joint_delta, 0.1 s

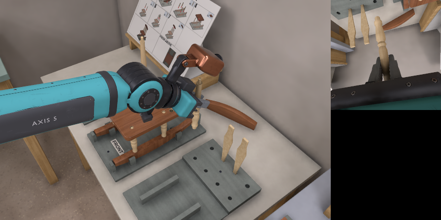R joints 30 15 88 -3 23 4, 858 -473 974, 68 -42 -60, 53 85 -1, 15. Base. Camera 337 -621 1514, 61 30 -73, 44 -90 0

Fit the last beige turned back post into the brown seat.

R458495505446503566485 B500500500
